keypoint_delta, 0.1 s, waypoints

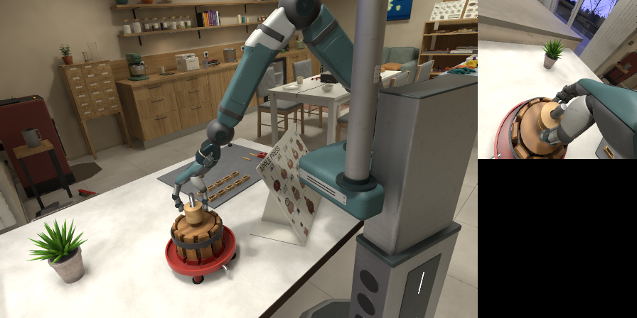R -179 460 695, 3 97 -25, -96 11 27, 58, tips 15 8 124, 24 81 125, 6 82 125. Base. Camera 656, -4 42 91, 100 9 0

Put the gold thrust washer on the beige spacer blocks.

R500500501508499495492501501t500498500i500508500m500506500 B500500501
